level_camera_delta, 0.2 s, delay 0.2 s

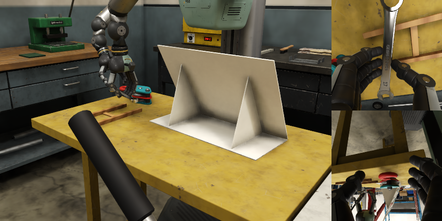R -235 359 1499, 41 73 -55, 80 -1 60, 79, tips 0 -49 145, 23 47 147, 0 48 146, -23 48 146. L -161 330 1183, 4 100 0, -86 3 -51, 13, tips 0 16 144, 23 -15 146, 0 -15 146, -23 -15 146. Base. Camera 1263, 0 32 95, 100 0 0

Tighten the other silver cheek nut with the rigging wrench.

R500500500500500500501t500500500i500500500m500500500r500500500 L511483528497524496487t500491496i500506498m500506498r500506498 B500500500
